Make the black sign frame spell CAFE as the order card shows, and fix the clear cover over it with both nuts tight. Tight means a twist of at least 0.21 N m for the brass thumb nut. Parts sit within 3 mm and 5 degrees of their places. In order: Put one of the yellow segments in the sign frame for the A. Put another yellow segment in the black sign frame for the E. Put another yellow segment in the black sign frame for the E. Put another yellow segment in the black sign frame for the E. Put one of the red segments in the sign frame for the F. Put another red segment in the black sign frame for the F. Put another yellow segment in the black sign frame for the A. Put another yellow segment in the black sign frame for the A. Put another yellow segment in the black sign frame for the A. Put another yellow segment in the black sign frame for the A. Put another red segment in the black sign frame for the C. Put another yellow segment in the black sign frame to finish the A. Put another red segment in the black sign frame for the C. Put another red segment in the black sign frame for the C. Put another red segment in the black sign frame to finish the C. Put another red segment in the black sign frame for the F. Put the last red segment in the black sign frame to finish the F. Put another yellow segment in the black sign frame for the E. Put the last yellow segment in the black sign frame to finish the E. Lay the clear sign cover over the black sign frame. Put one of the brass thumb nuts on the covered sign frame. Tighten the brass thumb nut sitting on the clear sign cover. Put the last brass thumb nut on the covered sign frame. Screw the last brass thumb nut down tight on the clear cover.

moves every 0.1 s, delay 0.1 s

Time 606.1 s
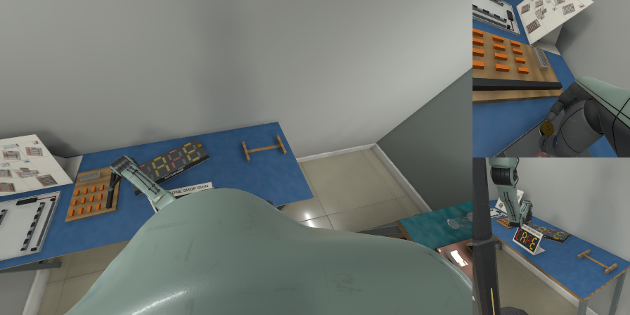C559 R352700345499600500414499552015t512533649i529579650m508554583r487551575e451647283

Rt493509499i506491499
Rt502510499i498491498
Rt507510499i494490498
Rt508506500i495494499
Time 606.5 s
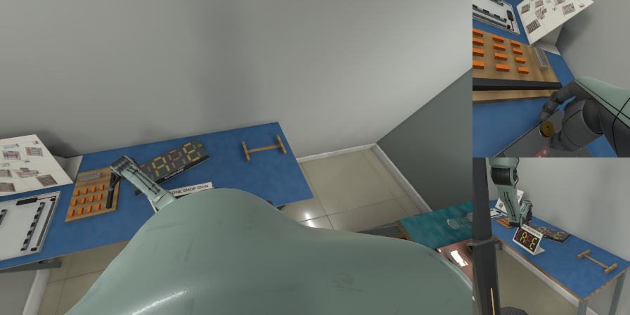C559 R352700345499600500414499552000t503543648i537569649m508554583r487551575e451647284

Rt508504500
Rt509504500i496496498
Rt510503499i495496498
Rt511503498i493496497
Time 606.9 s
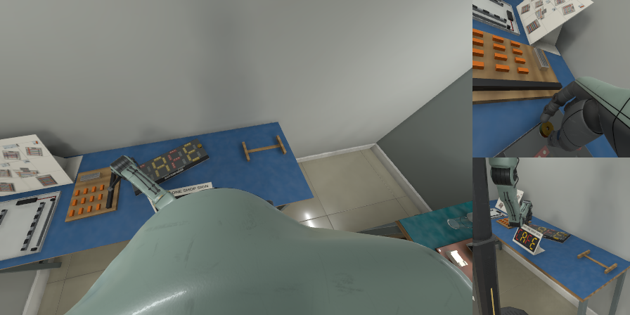C559 R352700345499600500414499552001t506542649i534570650m508554583r487551575e451647284

Rt512504498i493496497
Rt512505498i493495497
Rt511507498i493493498
Rt510508498
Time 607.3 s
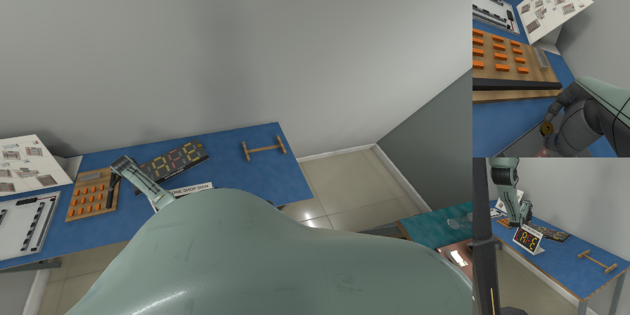C559 R352700345499600500414499552009t515537648i525575650m508554583r487551575e451647283

Rt505500500i497500500
Rt503497500i499503500
R500501500t502495500i499504500
Rt499496500i502503500
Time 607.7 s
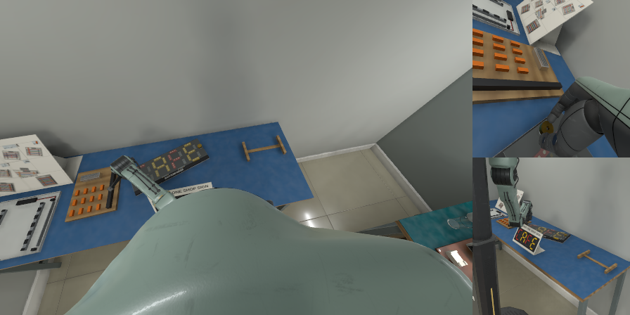C559 R352700345499600500414499552013t521534649i520578650m508554583r487551575e451647284

Rt491499500i509500500
Rt484505500i515496500
Rt483509500i515492500
Rt490509499i509492499
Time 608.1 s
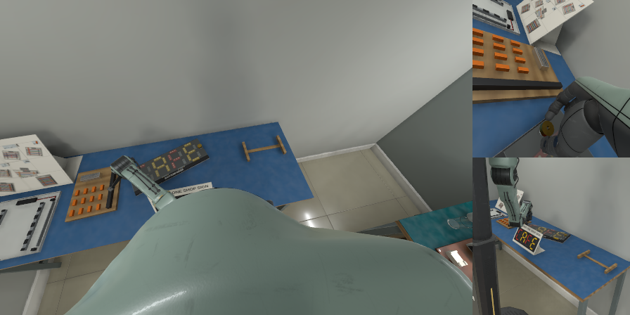C559 R352701345499600500414499552013t508534649i533578650m508554583r487551575e451647284

Rt499509499i501492499
Rt506509499i496491498
Rt507509499i494491498
Rt508505500i496494498
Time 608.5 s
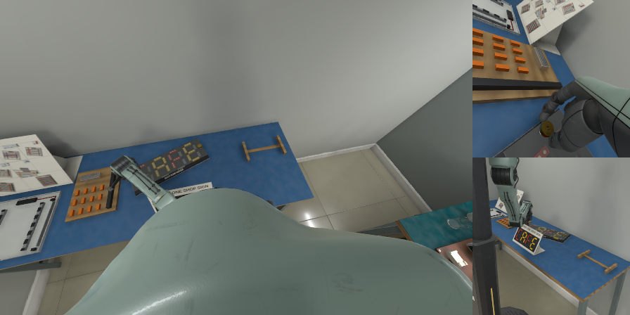C559 R352701345499600500414499552000t504543648i537569650m508554583r487551575e451647284

Ri495495498
Rt509504499i495495498
Rt511504499i494496498
Rt512504498i493495497
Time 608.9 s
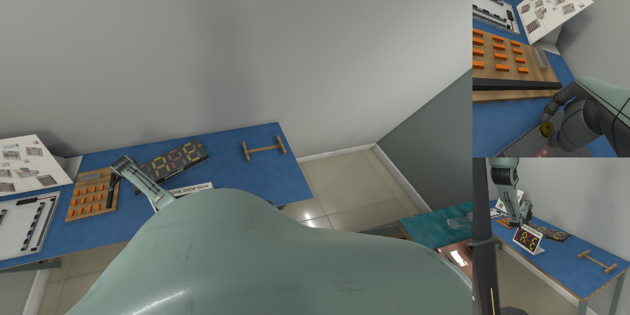C559 R352700345499600500414499552003t506541648i533571650m508554583r487551575e451647284

Rt513505498i492495497
Rt513506498i493493497
Rt512508498i495492498
hold
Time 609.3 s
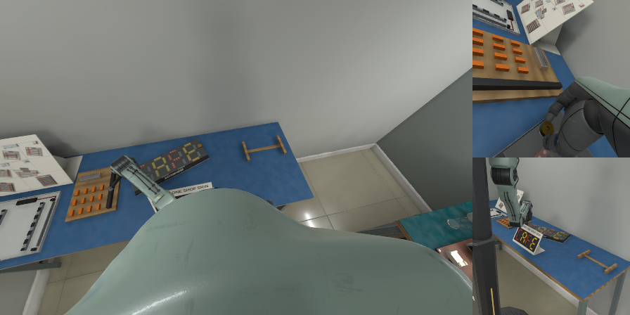C559 R352701345499600500414499552011t516536648i523577650m508554583r487551575e451647284

Rt504499500i498501500
Rt502496500i499504500
R500500499t500496499
Rt494498499i505502499
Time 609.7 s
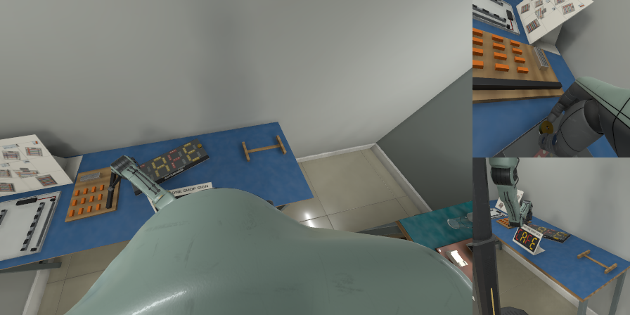C559 R352701345499600500414499552015t521533649i521579650m508554583r487551575e451647283

Rt486502500i512497500
Rt483507500i516493500
Rt487510500i512491500
R500500500t496509500i505492499
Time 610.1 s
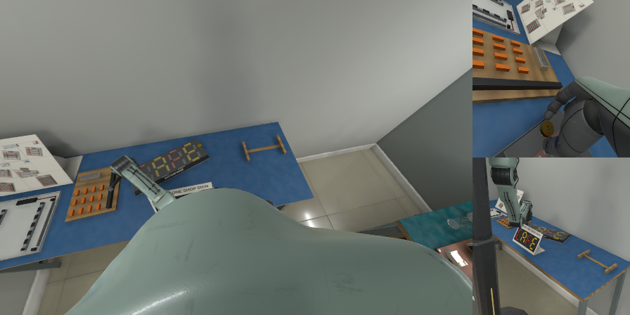C559 R352701345499600500414499552010t505536648i535576650m508554583r487551575e451647283

Rt504509500i498491499
Rt507509499i494491498
Rt508506500
Rt508505500i496495498
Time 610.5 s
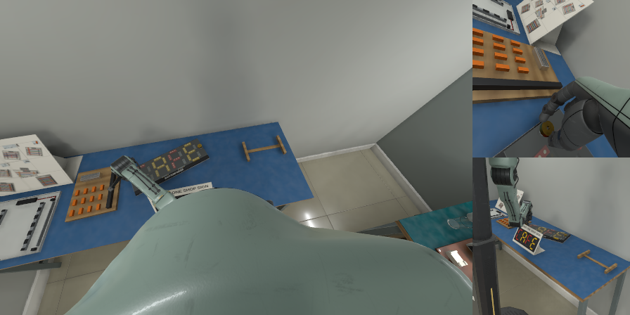C559 R352701345499600500414499552000t504543648i536569650m508554583r487551575e451647284

Rt509504500i496495498
Rt510504499i494496498
Rt511504498i493496497
Rt512505498i492495497
